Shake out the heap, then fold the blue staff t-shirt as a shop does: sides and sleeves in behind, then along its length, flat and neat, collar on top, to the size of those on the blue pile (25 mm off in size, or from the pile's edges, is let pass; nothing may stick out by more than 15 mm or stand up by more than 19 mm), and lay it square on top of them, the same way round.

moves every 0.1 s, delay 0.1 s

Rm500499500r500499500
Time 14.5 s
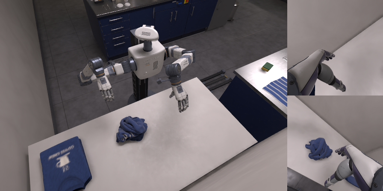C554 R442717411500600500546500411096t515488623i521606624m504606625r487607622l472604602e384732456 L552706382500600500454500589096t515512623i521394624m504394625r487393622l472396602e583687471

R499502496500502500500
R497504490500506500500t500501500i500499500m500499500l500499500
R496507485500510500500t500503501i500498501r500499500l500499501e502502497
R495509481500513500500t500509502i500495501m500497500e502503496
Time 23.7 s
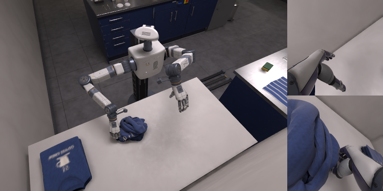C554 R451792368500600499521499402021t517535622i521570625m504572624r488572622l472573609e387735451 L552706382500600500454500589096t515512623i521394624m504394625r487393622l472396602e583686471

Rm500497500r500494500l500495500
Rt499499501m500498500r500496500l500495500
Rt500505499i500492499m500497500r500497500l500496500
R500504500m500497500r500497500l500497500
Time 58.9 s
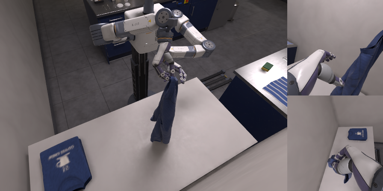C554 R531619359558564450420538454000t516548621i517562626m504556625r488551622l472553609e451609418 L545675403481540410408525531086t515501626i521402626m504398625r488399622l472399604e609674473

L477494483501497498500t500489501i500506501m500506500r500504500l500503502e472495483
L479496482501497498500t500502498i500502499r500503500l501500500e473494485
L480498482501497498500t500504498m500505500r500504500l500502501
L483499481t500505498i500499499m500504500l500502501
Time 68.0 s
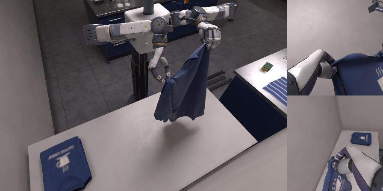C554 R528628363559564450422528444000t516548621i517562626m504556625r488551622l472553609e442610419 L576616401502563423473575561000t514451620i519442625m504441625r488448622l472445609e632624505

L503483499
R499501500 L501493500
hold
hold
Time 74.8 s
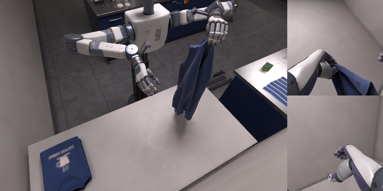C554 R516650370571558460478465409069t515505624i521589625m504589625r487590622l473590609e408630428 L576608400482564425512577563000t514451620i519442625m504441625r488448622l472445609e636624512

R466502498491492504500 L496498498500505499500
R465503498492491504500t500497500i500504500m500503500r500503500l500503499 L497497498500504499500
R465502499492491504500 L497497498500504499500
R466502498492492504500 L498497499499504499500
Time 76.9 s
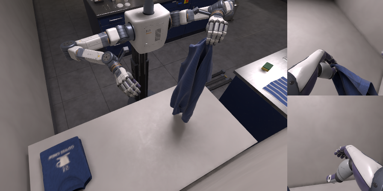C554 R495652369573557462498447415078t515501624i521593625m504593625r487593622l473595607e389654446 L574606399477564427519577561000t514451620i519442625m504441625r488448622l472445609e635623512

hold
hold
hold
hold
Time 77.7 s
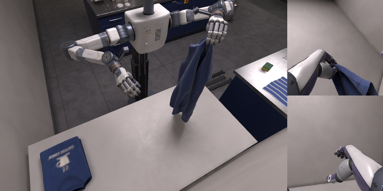C554 R495651369573557462498447415078t515501624i521593625m504593625r487593622l473595607e389654446 L574606399477564427519577561000t514451620i519442625m504442625r488448622l472445609e635623512

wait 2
L500500500501498500500
L501499500501495501500
L500499500500493502500
L500498499500492503500
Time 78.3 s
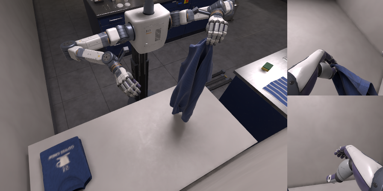C554 R495651369573557462498447415078t515501624i521593625m504593625r487593622l473595607e389654446 L574606398479564427517576562000t514451620i519442625m504442625r488448622l472445609e635623511

L501498499500491503500
L502498499500490503500
L502498499500489503500
L502497499500488504500
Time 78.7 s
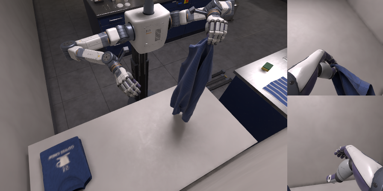C554 R495651369573557462498447415078t515501624i521593625m504593625r487593622l473595607e389654446 L575606398485564424506577563000t514451620i519442625m504441625r488448622l472445609e634623510

L501497499500488504500
L501498498500488504500
L502498498500487504500e492491493
L502498498500487504500
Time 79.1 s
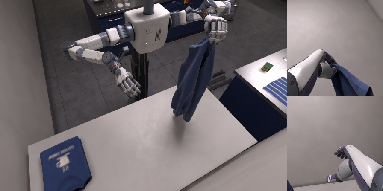C554 R495651369573557462498447415078t515501624i521593625m504593625r487593622l473595607e389654446 L576605397494563422491577563000t514451620i519442626m504441625r488448622l472445609e632621506

L502497499500487504500
L501497498500487504500
L502497498501486504500
L501498498501486504500
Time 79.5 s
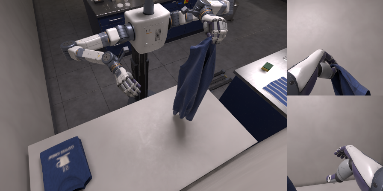C554 R495651369573557462498447415078t515501624i521593625m504593625r487593622l473595607e389654446 L577604397505563422475576560000t514451620i519442626m504441625r488448622l472445609e628618503

L501498498500486504500
L501497498500486504500e485488490
L502497498500487504500
L502498498501488504500
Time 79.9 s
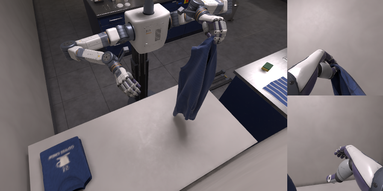C554 R495652369573557462498447415078t515501624i521593625m504593625r487593622l473595607e389654446 L578603396516564425460574554000t514451620i519441626m504441625r488448622l472445609e622614498

L502498498501488503500
L502498498500488503500
L501498498500489503500
L501498498500489503500
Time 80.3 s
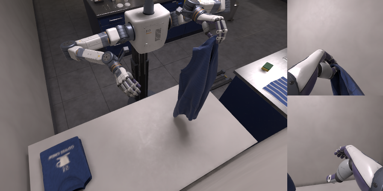C554 R495651369573557462498447415078t515501624i521593625m504593625r487593622l473595607e389654446 L580602395525565428448571547000t514451620i519441626m504441625r488448622l472445609e617610494

L501498498500490503500
L501498498500491503500
L501498499500492503500e488493495
L501498500500493502500
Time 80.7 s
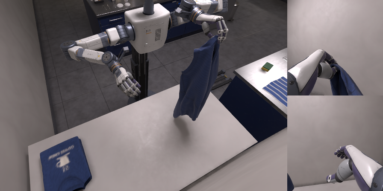C554 R495652369573557462498447415078t515501624i521593625m504593625r487593622l473595607e389654446 L580602394531566432439569539000t514451620i519441626m504441625r488448622l472445609e611608490

L501499500500496501500
hold
hold
L500499500
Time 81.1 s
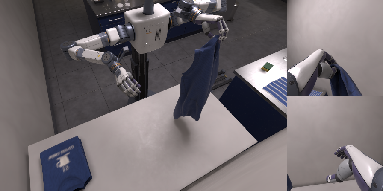C554 R495652369573557462498447415078t515501624i521593625m504593625r487593622l473595607e389654446 L581602394534567434435568535000t514451620i519441626m504441625r488448622l472445609e608607489

hold
hold
hold
R499501500500501500500
R498504500501501500500
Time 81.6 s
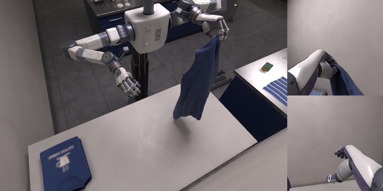C554 R495652369573557462498447415078t515501624i521593625m504593625r487593622l473595607e389654446 L581601394534567434435568535000t514451620i519441626m504441625r488448622l472445609e608607489

R496508499502502500500
R494512498502503500500
R493515498502504500500
R492518498502504499500
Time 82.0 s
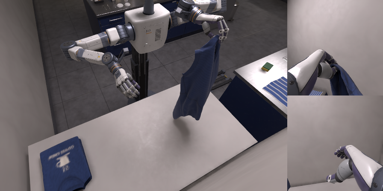C554 R493654368571558461495448414078t515501624i521593625m504593625r487593622l473595607e388655447 L581601394534567434435568535000t514451620i519441626m504441625r488448622l472445609e608607489

R492521499503504499500e498512504 Le500500500
R492523500504505499500e498514505
R494524501504505499500e500514503
R495528501504505498500e499516504
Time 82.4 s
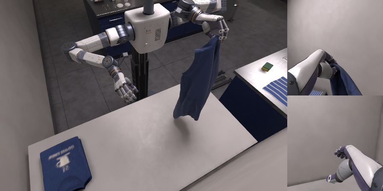C554 R490662368570559459490452413078t515501624i521593625m504593625r487593622l473595607e388660449 L581601394534567434435568535000t514451620i519441626m504441625r488448622l472445609e608607489

R498529502504505498500e502517501
R501530504504505498500e501518501
R504530506504504497500e503519500
R508530508504503496500e504520499
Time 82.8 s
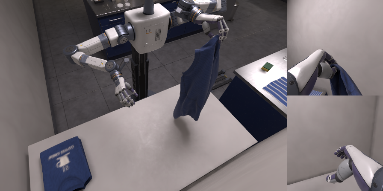C554 R489674368568559458482457411078t515501624i521593625m504593625r487593622l473595607e388666450 L581601394534567434435568535000t514451620i519441626m504441625r488448622l472445609e608607489

R513528510504502496500e506521497
R517526513503501496500e508521495
R521524515503500495500e509520494
R524523516503499495500e511519492
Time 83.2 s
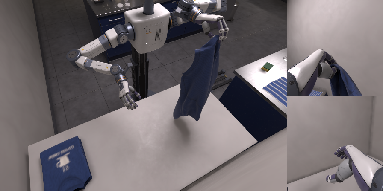C554 R494685372570558458477463410078t515501624i521593625m504593625r487593622l473595607e390675449 L581601394534567434435568535000t514451620i519441626m504441625r488448622l472445609e608607489

R526519517502498495500e512518491
R528516519502498495500e513517489
R529513520501497495500e514515488
R531510521500496495500e515513486
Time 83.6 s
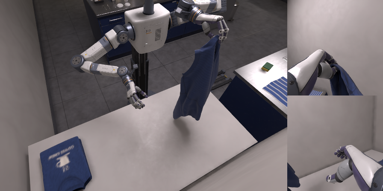C554 R504693379575554461476468408078t515501624i521593625m504593625r487593622l473595607e395683445 L581602394534567434435568535000t514451620i519441626m504441625r488448622l472445609e608607488

R530508522500496495500e515511486
R528505521500496496500e515508486
R526504521500495496500e514506487
R524502520499495496500e513505488
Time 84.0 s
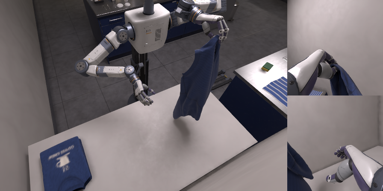C554 R516696388580549465479469407078t515501624i521593625m504593625r487593622l473595607e401687440 L581601394534567434435568535000t514451620i519441626m504441625r488448622l472445609e608607489

R521501519499496497500e511505489
R518500517499496497500e511503490
R515500515500496497500e509502492
R511500512500497498500e507500493
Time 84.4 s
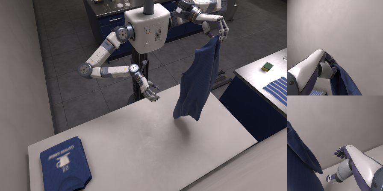C554 R525697396584545470483469406078t515501624i521593625m504593625r487593622l473595607e406690435 L581601394534567434435568535000t514451620i519441626m504441625r488448622l472445609e608607489

R508500509499498499500e505500495
R506500506499498499500e504499496
R503499503e502499498
R501500501
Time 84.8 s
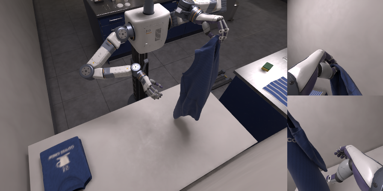C554 R529697400586542472485469406078t515501624i521593625m504593625r487593622l473595607e409690433 L581601394534567434435568535000t514451620i519441626m504441625r488448622l472445609e608607488

hold
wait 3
R505499499t500501500i500499500m500499500r500499500l500499500
R510497497500499500500t501500500m501500500r500498500l500498501
R515496495500498500500t500506501i500496501m500498500
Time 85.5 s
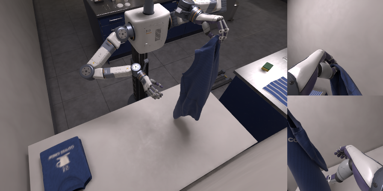C554 R530697401586542473486469406077t515501624i521593625m504593625r487593622l473594607e409690433 L581601394534567434435568535000t514451620i519441626m504441625r488448622l472445609e608607489

R518496494500497500500t500504500i500496500m500496500r500496500l500497501
R520496494500497500500t500509500i500495500m500497500r500497500
R522495494500497500500t500501500i500498500m500496500r500496500l500497501
R522495494500498500500t500503500i500497500
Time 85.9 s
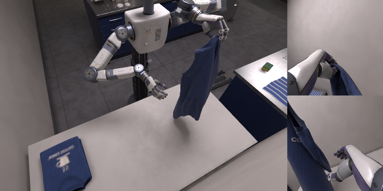C554 R537695399587542476489469406067t515507625i521588625m504590625r488589622l473591609e415693429 L581601394534567434435568535000t514451620i519441626m504441625r488448622l472445609e608607489

R523495493500497500500t500512499i500492500m500495499r500496500l500497500
R523496493500497500500t500503500i500498500m500499500
R522496493500497500500t501513499i500493500m500494500r500497500l500497500e519501489
R520495494500498500500t500496500i500500499m500497501r500498500
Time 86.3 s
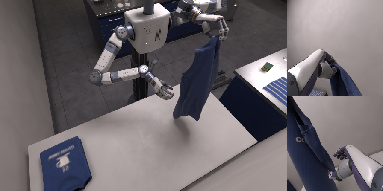C554 R546693396588542480493469405054t515515624i521583626m504585625r488585622l473587609e424696425 L581601394534567434435568535000t514451620i519441626m504441625r488448622l472445609e608607489

R518495495500498500500t500497500i500499500m500497500r500497500l500497500
R516497496500498500500r500498500
R513497496500498500500
R508498498
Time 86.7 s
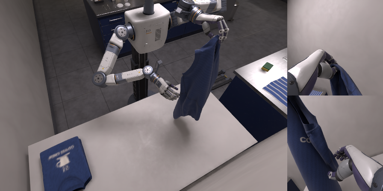C554 R554692394589542482496469405054t515513625i521582625m504582625r488582622l473584609e431696422 L581601394534567434435568535000t514451620i519441626m504441625r488448622l472445609e608607488

hold
hold
hold
hold
R505498499
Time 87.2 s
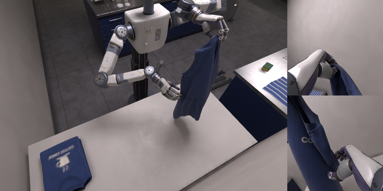C554 R556691394589542483497469405054t515513625i521581626m504582625r488582622l473583609e433696421 L581601394534567434435568535000t514451620i519441626m504441625r488448622l472445609e608607489

R511496498t500501500i500499500r500499500
R515494498t499500500m500499500
R515495499t500501500
R513495499
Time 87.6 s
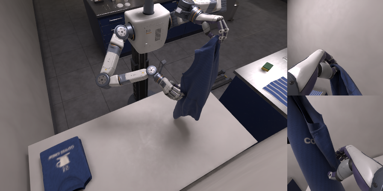C554 R560689393589542483497469405053t515513625i521581626m504581625r488581622l473583609e437697420 L581601394534567434435568535000t514451620i519441626m504441625r488448622l472445609e608607489

R510495499r500496500l500496500e511497494
R507496499r500499500l500499500
R504498499
R502499500r500502500
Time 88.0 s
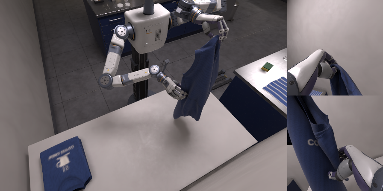C554 R564688393589542483497469405052t515513625i521581626m504581625r488579622l473582609e442696418 L581601394534567434435568535000t514451620i519441626m504441625r488448622l472445609e608607489

hold
hold
Rr500496500l500497500
Rt500510499i500495500m500497500r500494500l500495500
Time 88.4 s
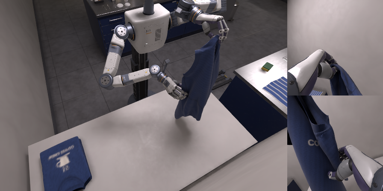C554 R564688393589542483497469405052t515513625i521581626m504581625r488581622l473582609e442696418 L581601394534567434435568535000t514451620i519441626m504441625r488448622l472445609e608607489

Rt501520497i500490499m500495499
Rt502526495i500486498m500492499r500497500l500497500
Rt501518496i500489498m500492499r500495500l500495500
Rt500506499m500493500r500493500l500493500
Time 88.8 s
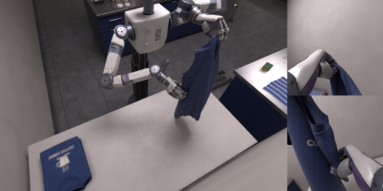C554 R564688393589542483497469405020t516536621i521568624m504574624r488575622l473577609e442696418 L581601394534567434435568535000t514451620i519441626m504441625r488448622l472445609e608607489

R500500500t499498501i500498500r500493500l500493500
Rt499493502i500501501m500499500r500497500l500497500
Rt499488503i500505502m500501501r500502500l500502500
Rt499486503i500506501m500503501r500504500l500504500
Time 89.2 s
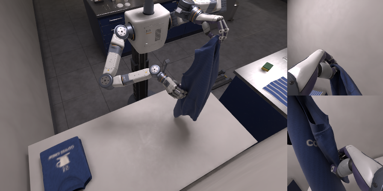C554 R564688393589542483497469405018t516535622i521566624m504569624r488568622l473570609e442696418 L581601394534567434435568535000t514451620i519441626m504441625r488448622l472445609e608607489

Rr500504500
hold
Rt500501500r500496500l500496500
Rt501507499i500498500m500498500r500494500l500494500
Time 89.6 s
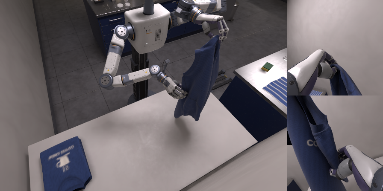C554 R564688393589542483497469405033t515523624i521571625m504572625r488572622l473573609e442696418 L581601394534567434435568535000t514451620i519441626m504441625r488448622l472445609e608607489

Rt501513497i500494499m500496499
Rt501517495i500491498m500495498
Rt501517495i500491498m500495498r500498500
Rt502517494i500491498m500495499l500499500
